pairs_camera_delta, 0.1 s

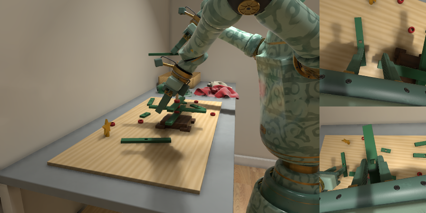R 59 -226 931, -67 70 23, 4 -27 96, 23. L 6 4 793, -48 80 36, 27 -25 93, 40. Base. Camera 341, 0 -96 -26

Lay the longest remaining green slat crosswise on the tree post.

R: position x=+17 y=+11 z=-38 rotation rx=+0.0 ry=+6.6 rz=+2.3 grip=-23 | L: position x=-10 y=+25 z=-8 rotation rx=-0.5 ry=-7.2 rz=-4.1 | base forward=+0 left=+0 turn_left=+0.0
